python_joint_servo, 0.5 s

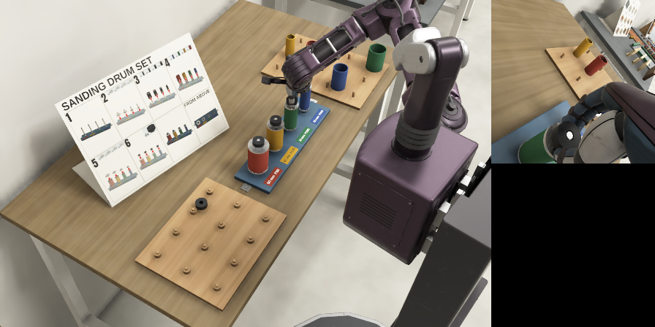R joints 109 47 -132 112 60 -81 130, 489 -268 119, 0 1 -100, 52 -86 -1, 25, tips 12 21 104, 20 58 105, 5 58 105, -9 36 47, -18 35 42. Torso joints 731. Base. Camera -155 659 1107, 44 -50 -74, -75 -66 0
arm.servo_j([1.909, 0.816, -2.308, 1.963, 1.054, -1.409, 2.277])
arm.gripper.move(0.025)
arm.move_thumb(0.012, 0.021, 0.104)
arm.move_index(0.020, 0.058, 0.105)
arm.move_middle(0.005, 0.058, 0.105)
arm.move_ring(-0.009, 0.036, 0.047)
arm.move_little(-0.018, 0.035, 0.042)
torso.move(0.731)
base.move(0.000, 0.000, 0.000)

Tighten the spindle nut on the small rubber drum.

arm.servo_j([1.907, 0.808, -2.309, 1.958, 1.052, -1.417, 2.278])
arm.gripper.move(0.032)
arm.move_thumb(0.012, 0.015, 0.105)
arm.move_index(0.020, 0.063, 0.105)
arm.move_middle(0.005, 0.062, 0.105)
arm.move_ring(-0.009, 0.037, 0.047)
